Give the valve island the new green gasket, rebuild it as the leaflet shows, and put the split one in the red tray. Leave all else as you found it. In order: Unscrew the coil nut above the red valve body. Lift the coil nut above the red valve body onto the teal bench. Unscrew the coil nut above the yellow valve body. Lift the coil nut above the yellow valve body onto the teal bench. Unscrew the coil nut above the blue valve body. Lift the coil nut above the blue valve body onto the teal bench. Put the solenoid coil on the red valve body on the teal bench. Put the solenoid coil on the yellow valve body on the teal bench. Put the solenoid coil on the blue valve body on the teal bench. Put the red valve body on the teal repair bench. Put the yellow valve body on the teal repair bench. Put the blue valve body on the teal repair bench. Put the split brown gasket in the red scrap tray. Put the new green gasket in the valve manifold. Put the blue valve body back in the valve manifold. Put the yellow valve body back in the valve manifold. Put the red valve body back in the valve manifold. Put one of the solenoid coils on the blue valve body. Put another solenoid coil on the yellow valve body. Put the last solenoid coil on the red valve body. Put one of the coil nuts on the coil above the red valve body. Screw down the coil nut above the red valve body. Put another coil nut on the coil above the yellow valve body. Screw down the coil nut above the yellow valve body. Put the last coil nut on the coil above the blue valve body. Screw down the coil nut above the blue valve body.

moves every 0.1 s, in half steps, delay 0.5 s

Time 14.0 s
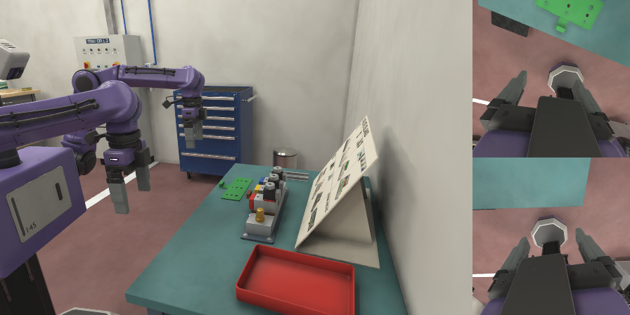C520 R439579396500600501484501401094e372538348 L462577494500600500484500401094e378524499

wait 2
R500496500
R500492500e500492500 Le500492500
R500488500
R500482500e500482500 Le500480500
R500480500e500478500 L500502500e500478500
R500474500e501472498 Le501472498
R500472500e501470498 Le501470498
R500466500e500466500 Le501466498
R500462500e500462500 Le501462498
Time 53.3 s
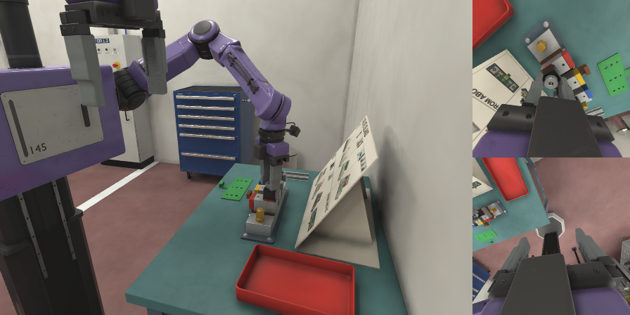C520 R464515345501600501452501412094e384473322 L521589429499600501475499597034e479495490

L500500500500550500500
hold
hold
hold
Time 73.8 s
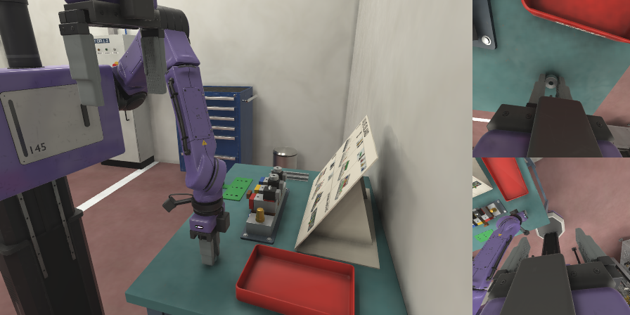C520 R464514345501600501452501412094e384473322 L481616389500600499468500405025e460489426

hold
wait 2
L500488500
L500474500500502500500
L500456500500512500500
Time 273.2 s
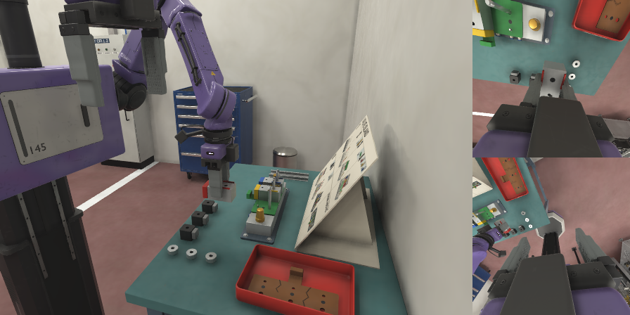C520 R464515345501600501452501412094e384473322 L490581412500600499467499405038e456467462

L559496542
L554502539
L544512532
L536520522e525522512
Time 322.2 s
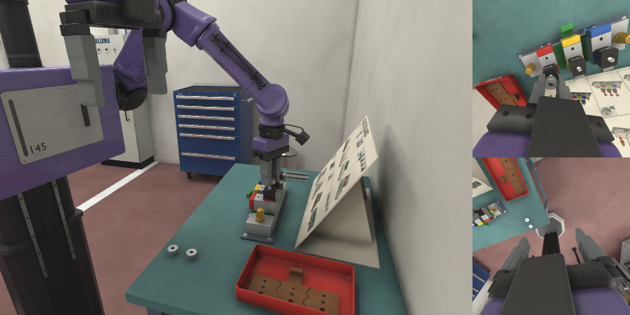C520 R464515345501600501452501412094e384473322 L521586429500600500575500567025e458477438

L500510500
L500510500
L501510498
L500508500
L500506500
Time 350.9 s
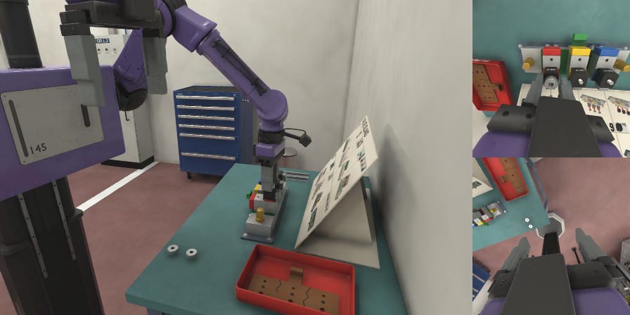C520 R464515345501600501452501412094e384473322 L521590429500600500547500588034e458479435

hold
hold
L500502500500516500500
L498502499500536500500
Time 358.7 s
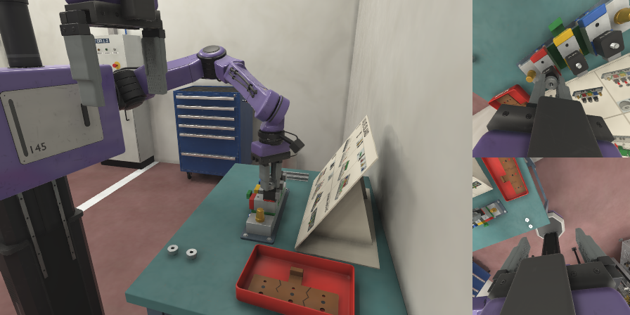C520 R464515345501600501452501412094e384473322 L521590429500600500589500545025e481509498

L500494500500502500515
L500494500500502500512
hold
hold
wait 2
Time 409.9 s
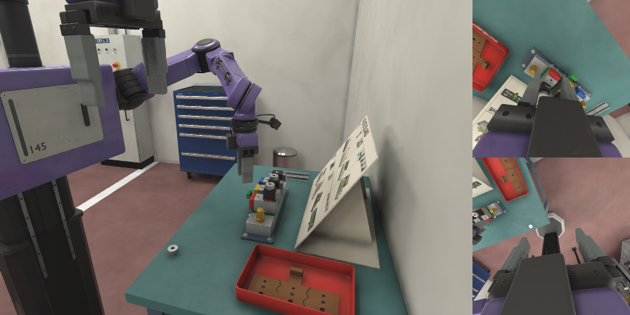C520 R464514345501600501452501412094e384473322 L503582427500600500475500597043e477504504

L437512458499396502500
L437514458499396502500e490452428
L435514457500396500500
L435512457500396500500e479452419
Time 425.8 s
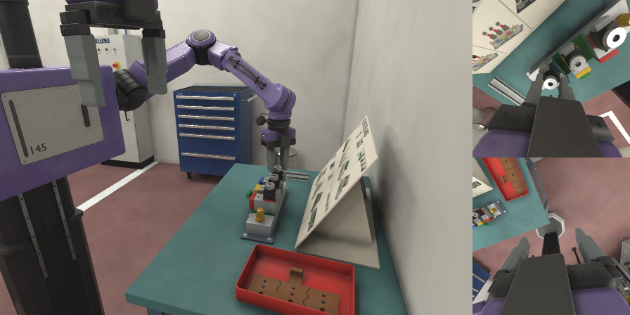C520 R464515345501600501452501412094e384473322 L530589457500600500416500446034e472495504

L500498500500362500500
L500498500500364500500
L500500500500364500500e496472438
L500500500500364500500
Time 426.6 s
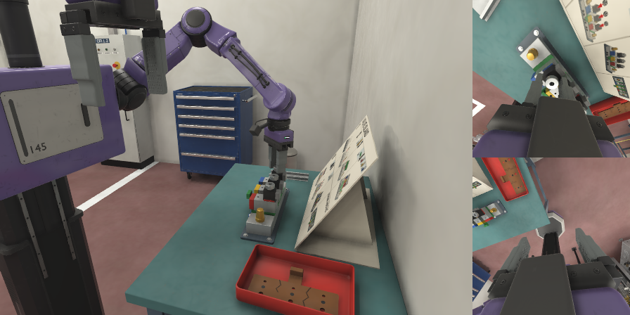C520 R464514345501600501452501412094e384473322 L530589457500600500546500411034e471483489

L500500500500364500500
L501500498500364500500e494494437
L500500500500364500500
L500498500500370500500e490504412
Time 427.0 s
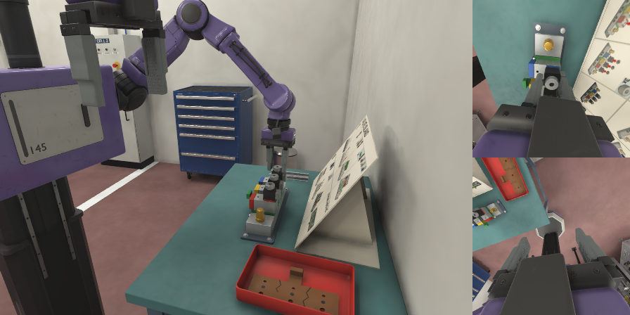C520 R464515345501600501452501412094e384473322 L530589457500600500595500470034e470479478

L499498502500406500500
hold
hold
L500500500
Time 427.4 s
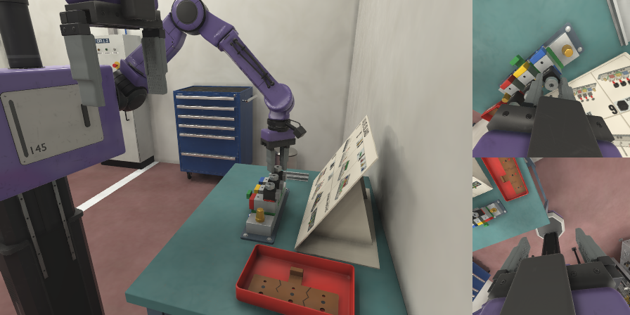C520 R464514345501600501452501412094e384473322 L531589457500600500583500555034e469477465

hold
hold
hold
hold
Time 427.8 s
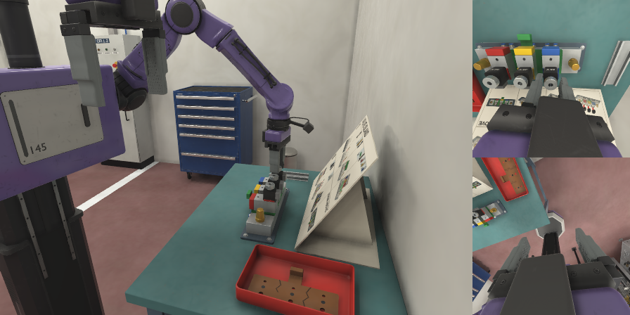C520 R464515345501600501452501412094e384473322 L531589458500600500547500588034e468478456

L500500500500500500493
L500500500
L500500500500500500493
hold
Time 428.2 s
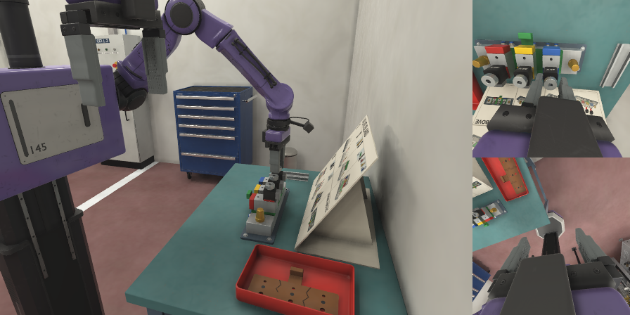C520 R464514345501600501452501412094e384473322 L531589458500600500546500589034e468478456

L500500500501500498493
hold
hold
hold
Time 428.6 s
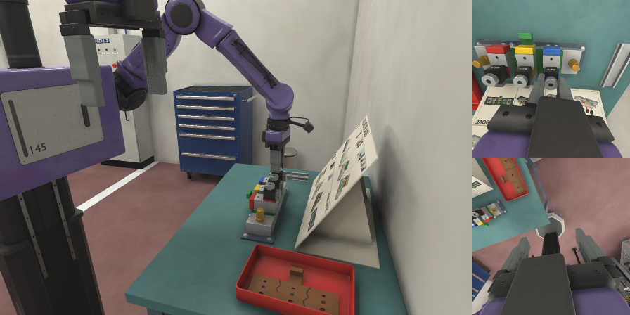C520 R464515345501600501452501412094e384473322 L531589458500600500546500589027e468478456

L500502500500516500500
L500502500500536500500
L500504500502574501500
L500504500500606500500
L500504500500630500500
L500502500500640500500
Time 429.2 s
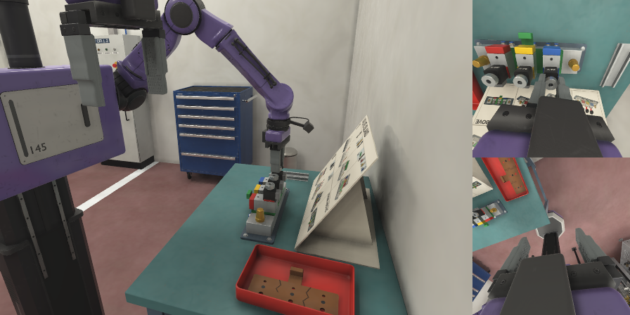C520 R464515345501600501452501412094e384473322 L531589458500600500546500589024e468478456

L498502499500642500500
L498502499500644500500
L498502499500644500500e508508571
L497502498500644500500
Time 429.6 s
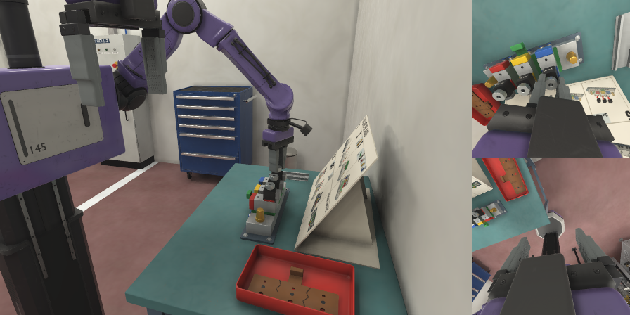C520 R464514345501600501452501412094e384473322 L531589457500600500584500554024e469477461

L497502498499644502500
L497502498499644502500
L496502500499644502500e506528575
L496502500499644502500
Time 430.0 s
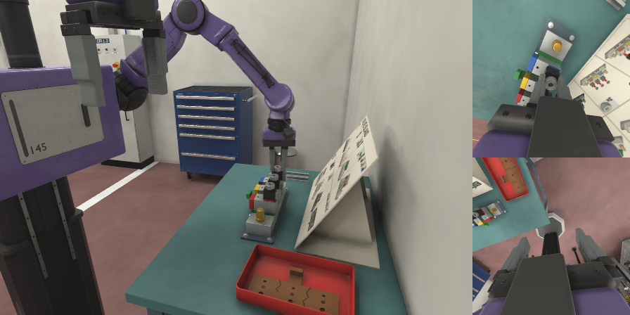C520 R464515345501600501452501412094e384473322 L531589457501600501597500475024e470478471

L494502499499644502500
L493500501499644502500e506538570
L493502501501644503500
L495502502501644503500e505546565
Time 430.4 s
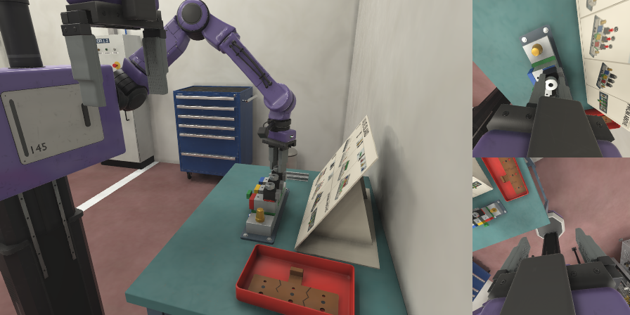C520 R464515345501600501452501412094e384473322 L531589457501600500556500417024e471479479

L494500503502644501500
L494500503500644500500
L495500504502644501500e502550549
L495500504502644501500
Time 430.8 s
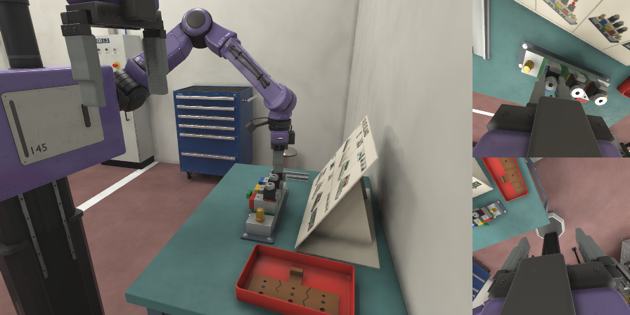C520 R464515345501600501452501412094e384473322 L531589457501600499478500403024e472484491

L497500505502644501500
L497500505500644500500
L497500505500644500500e501542531
L498500503502644501500
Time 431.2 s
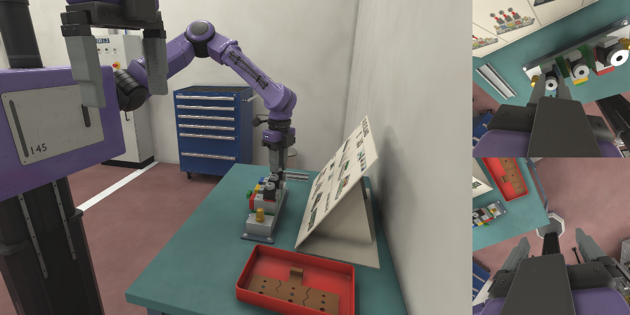C520 R464515345501600501452501412094e384473322 L530589457500600499413500450024e472491501

L500500504502644501500
L500500504500644500500e500536521
L500500504500644500500
L501500503501644498500
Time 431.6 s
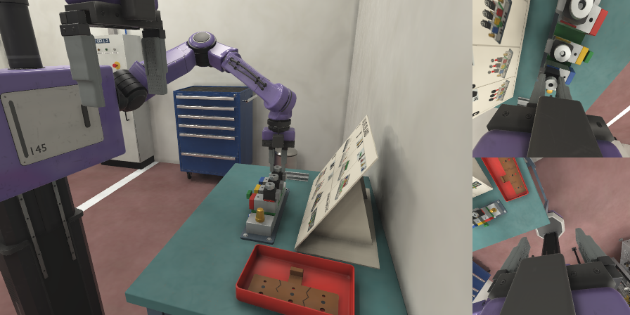C520 R464515345501600501452501412094e384473322 L530589457500600499404500529024e473499507

L501500503501644498500
L501500503500642500500e499528513
L501500503500642500500
L500498500500636500500
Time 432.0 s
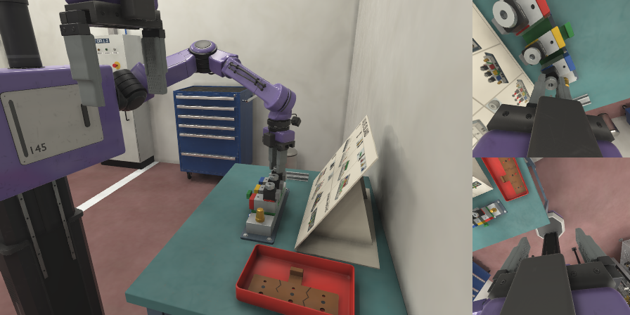C520 R464515345501600501452501412094e384473322 L530589457499600500457500590024e473505511

L500498500501598498500
L500498500500554500500
hold
hold
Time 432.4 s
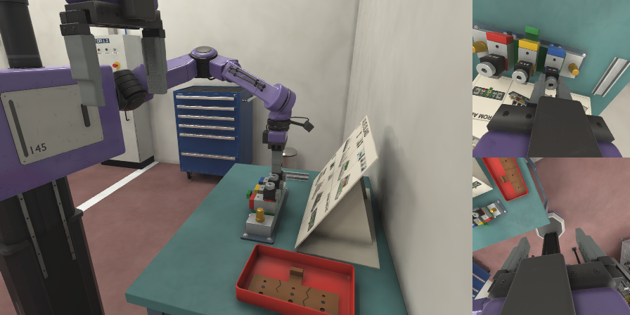C520 R464514345501600501452501412094e384473322 L531589458499600500537500593024e473509513

hold
hold
hold
L498498499500500500515
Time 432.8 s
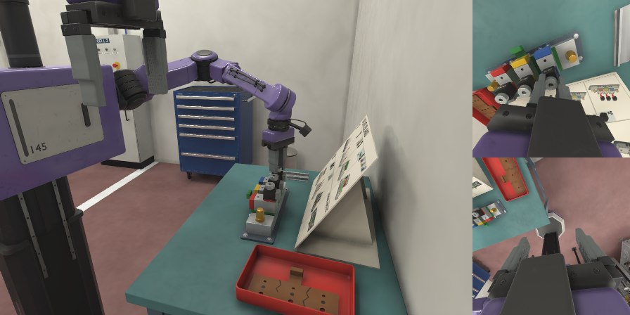C520 R464515345501600501452501412094e384473322 L531589457500600501578500562024e473512514

L498498499500500500510
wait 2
L500500500500492500500
L500500500500456500500
L502500501500414500500
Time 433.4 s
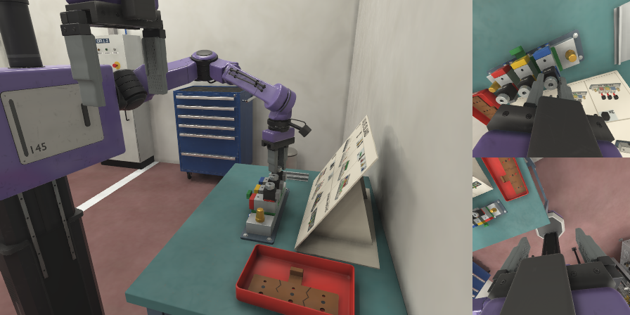C520 R464514345501600501452501412094e384473322 L531589457500600501579500561039e473512514

L502500501500382500500
L500500500500368500500e498484495
L500500500501364498500
L500500500501362498500
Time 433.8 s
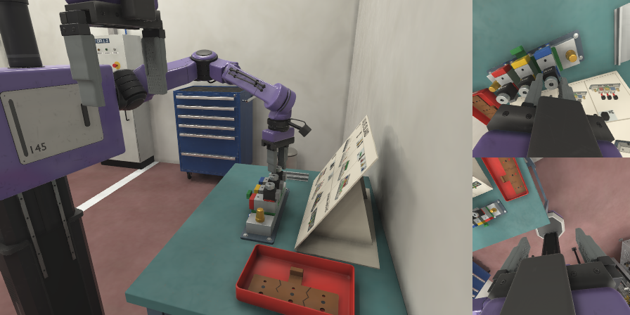C520 R464515345501600501452501412094e384473322 L531589457500600501578500563034e473512514

L500500500500362500500e500478488
L500498500500362500500
L500500500500362500500
L500498500500362500500e501468482
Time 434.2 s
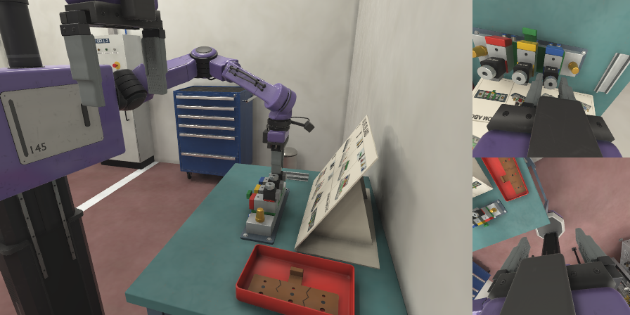C520 R464515345501600501452501412094e384473322 L531589458500600500514500599034e473509513

L498500499500364500500
L498500499500364500500
L498500499500364500500e501464473
L500498500500362500500
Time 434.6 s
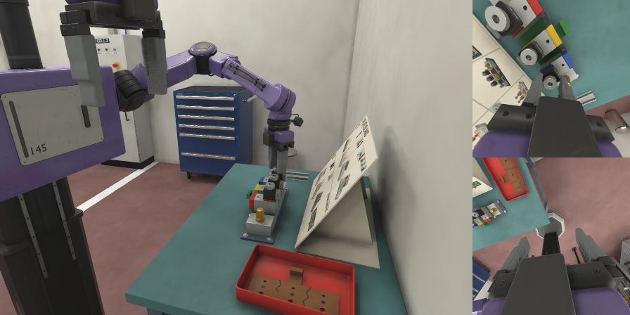C520 R464515345501600501452501412094e384473322 L531589458500600500439500579034e473505511

L500498500500362500500
L500498500500362500500e499458461
L500500500500362500500
L500498500500362500500
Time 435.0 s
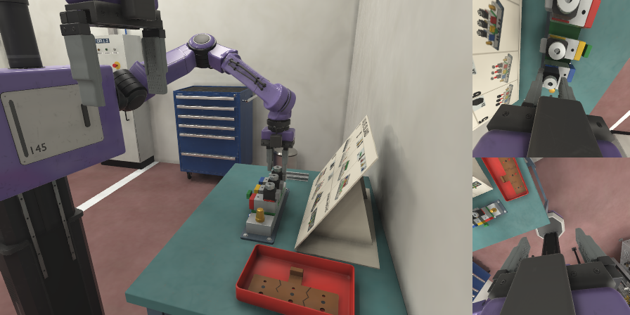C520 R464514345501600501452501412094e384473322 L530589458500600500403500523034e473500508

L500500500500364500500e496460450
L499498502500364500500
L499500502500364500500
L500498500500362500500e496466442
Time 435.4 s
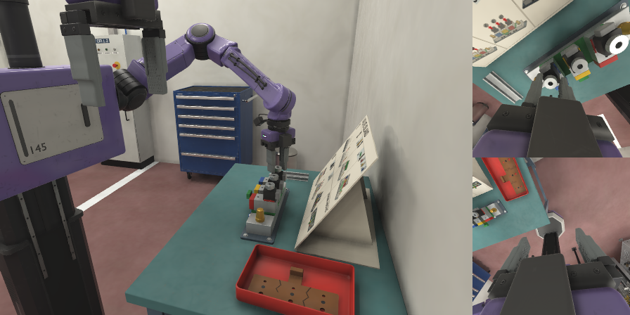C520 R464515345501600501452501412094e384473322 L530589457500600500416500446034e472493503

L500500500500362500500
L500498500498364499500
L500500500498364499500
L500500500500364500500
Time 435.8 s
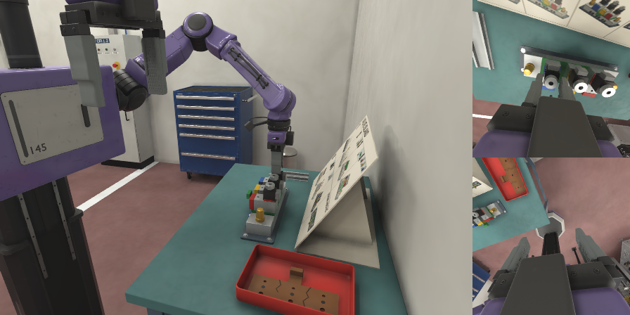C520 R464515345501600501452501412094e384473322 L530589457500600500488500401034e472485492

L500500500500364500500e495486435
L503500499500364500500
L503500499500362500500
L502500501500362500500
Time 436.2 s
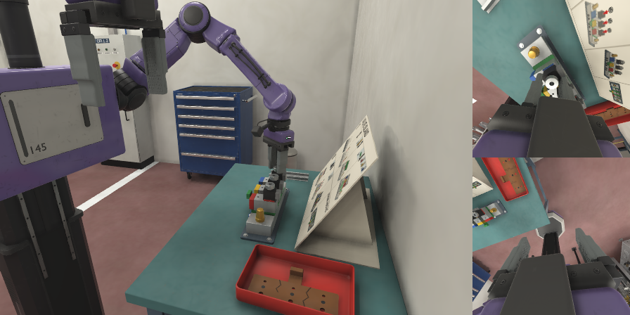C520 R464514345501600501452501412094e384473322 L530589457500600500554500416034e471481484

L500500500500364500500e494496442
L498498499500364500500
L498498499500364500500
L498500499500370500500
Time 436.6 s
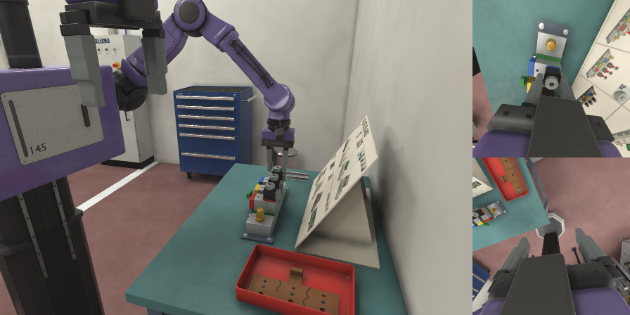C520 R464515345501600501452501412094e384473322 L530589457500600500598500480034e470478473

L500500500500408500500
L500500500500450500500
hold
hold
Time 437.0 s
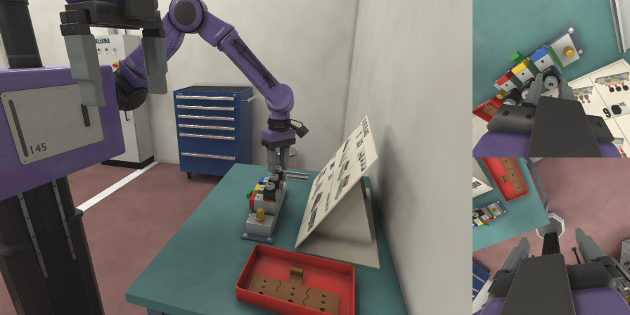C520 R464514345501600501452501412094e384473322 L531589457500600500577500563034e469477460

hold
hold
hold
L500500500500500500493
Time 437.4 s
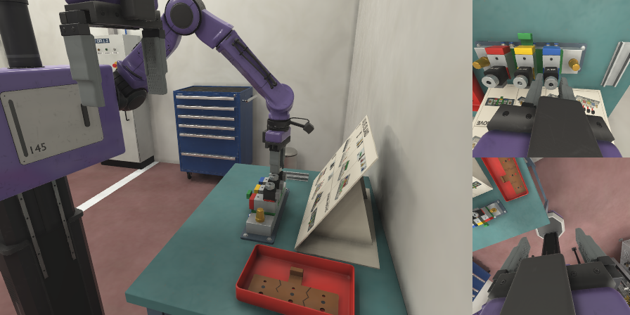C520 R464515345501600501452501412094e384473322 L531589457500600500546500589034e468478455

hold
L500500500
L500500500500500500493
hold
hold
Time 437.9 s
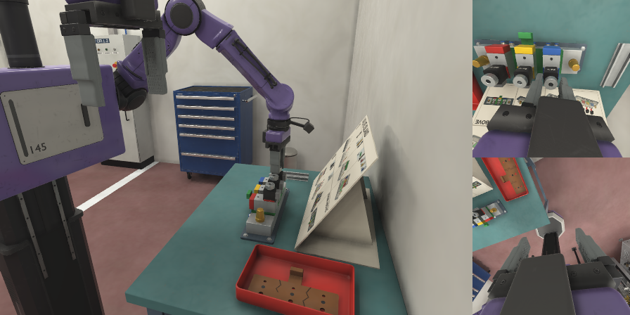C520 R464515345501600501452501412094e384473322 L531589457500600500546500589034e468478455

hold
L500500500500500500493
L500500500500500500504
hold
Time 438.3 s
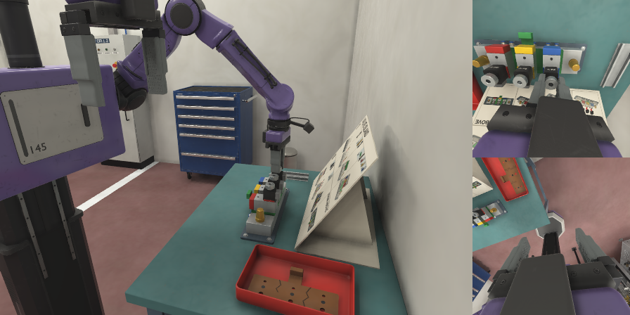C520 R464514345501600501452501412094e384473322 L531589457500600500546500589025e468478455

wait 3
L500500500500516500500
L500502500500536500500
L500502500500574500500
L500502500500606500500
L500502500500630500500
L498502499500638500500
L498502499500642500500
L498502499500642500500
L498502499500642500500e508508571
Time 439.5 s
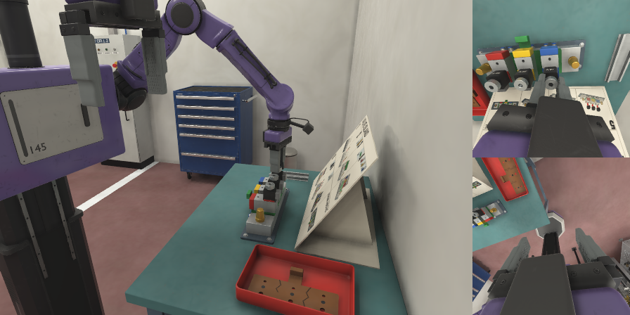C520 R464514345501600501452501412094e384473322 L531589457500600500561500579025e468478457

L498502499499642502500
L497502498499644502500
L496502500499644502500
L496502500499644502500
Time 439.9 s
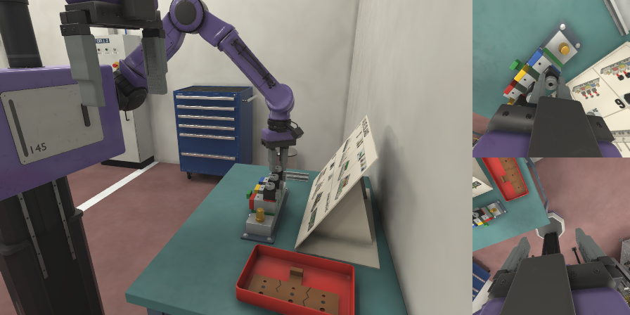C520 R464515345501600501452501412094e384473322 L531589457500600501599500516025e469477465

L496502500499642502500e506530575
L496502500499642502500
L496502500499642502500
L496502500501644503500e506542567
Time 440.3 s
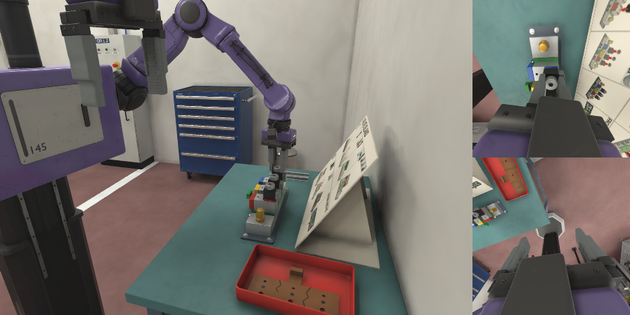C520 R464515345501600501452501412094e384473322 L531589457501600501579500438025e471479476

L496502500501644503500
L496502500501644503500
L496502503499642502500e504548555
L496502503499642502500
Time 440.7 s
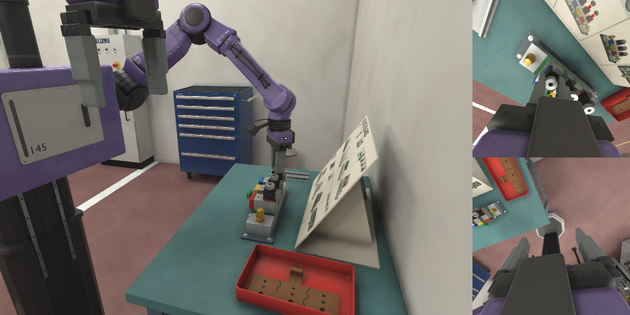C520 R464515345501600501452501412094e384473322 L531589457501600500508500400025e471482487

L496502503500642500500e502550549
L496502503500642500500
L497500501500642500500
L497500501500644500500e501544531
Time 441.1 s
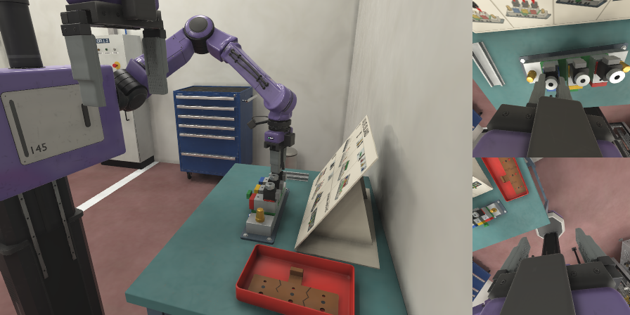C520 R464515345501600501452501412094e384473322 L530589457500600500425500434025e473491500

L498500503500644500500
L498500503500644500500
L498500503500642500500
L500500504500642500500e499534518
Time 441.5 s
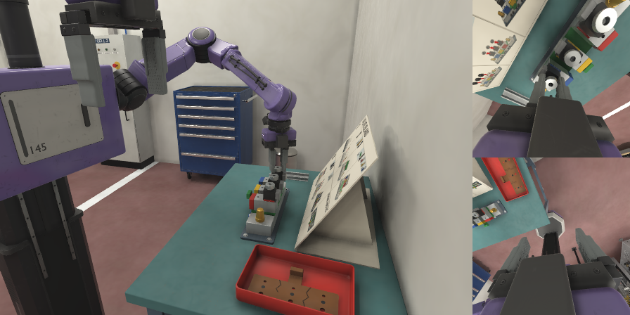C520 R464515345501600501452501412094e384473322 L530589457500600500400500499025e473497505

L501500503500642500500
L501500503500644500500
L499500502500644500500
L499500502500642500500
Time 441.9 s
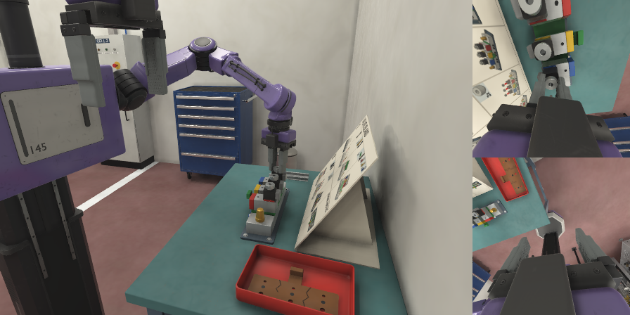C520 R464515345501600501452501412094e384473322 L530589457500600500431500573025e473503510

L499500502500636500500e499524511
L499500502500598500500
hold
hold
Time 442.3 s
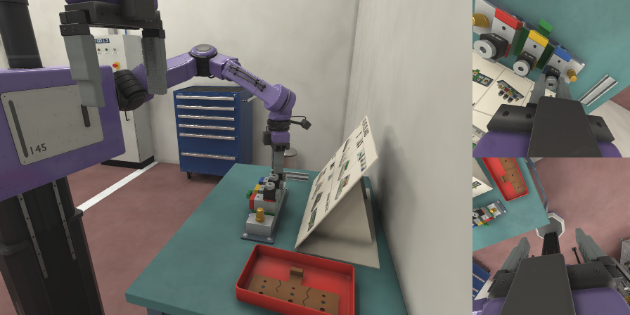C520 R464515345501600501452501412094e384473322 L531590457500600500517500599025e473509513

hold
hold
hold
hold
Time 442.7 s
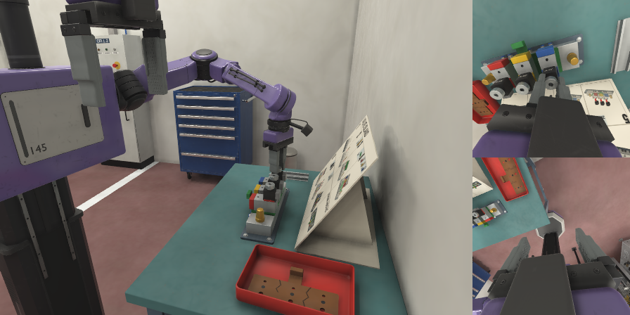C520 R464515345501600501452501412094e384473322 L531590457500600500573500568025e473512514

L497500501501500498515
L497500501501500498509
hold
hold
L501500498500494500500
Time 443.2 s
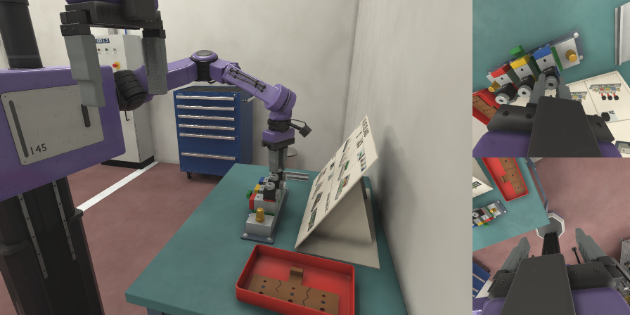C520 R464515345501600501452501412094e384473322 L531590457500600500579500562025e473512514

L501500498500456500500
L501500498500414500500
L500500500500382500500
L500498500500368500500e501482494
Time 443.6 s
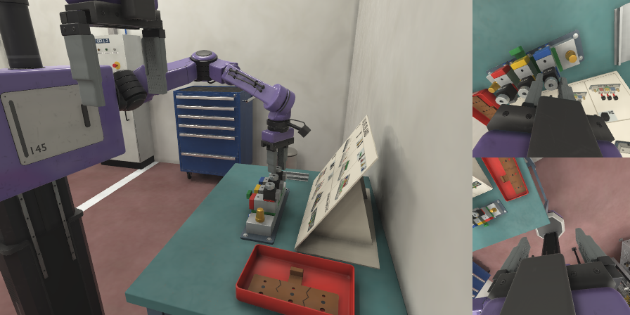C520 R464514345501600501452501412094e384473322 L530590458500600500579499562034e472512515

L499498502500364500500
L499498502500362500500
L500500500500362500500
L501500498500362500500
